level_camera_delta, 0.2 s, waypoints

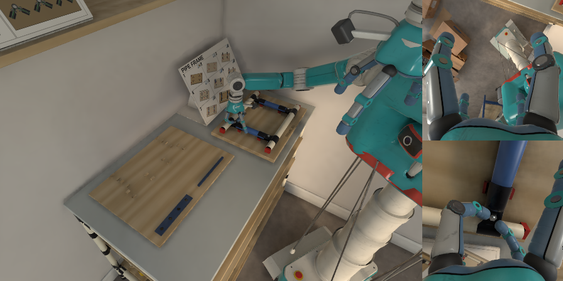R 117 768 911, 6 100 -4, -90 4 -43, 15, tips 0 -14 111, 97 0 108, 0 14 111, -96 0 108. L 248 225 291, 0 100 0, -45 0 89, 126, tips 0 73 123, 73 0 123, 0 -73 123, -73 0 123. Base. Camera 1616, 0 70 72, 100 0 0

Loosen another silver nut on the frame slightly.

R500500500500500500491t500505499i500500500m500495500r500500500 L500500500 B500500500
